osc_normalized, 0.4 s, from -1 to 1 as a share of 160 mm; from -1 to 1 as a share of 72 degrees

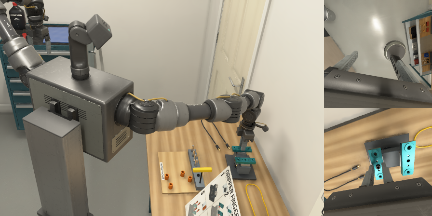R 598 -536 112, 0 0 -100, -86 -52 0, 22. L 346 530 445, 0 0 -100, 0 -100 0, 110. Base. Camera -741 -729 1201, 74 37 -57, 48 -87 6

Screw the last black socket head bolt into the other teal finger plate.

[-0.050, 0.030, 0.117, 0.000, 0.000, 0.047, 0.61, 0.000, 0.000, 0.000, 0.000, 0.000, 0.000, -1.00, 0.000, 0.000, 0.000]
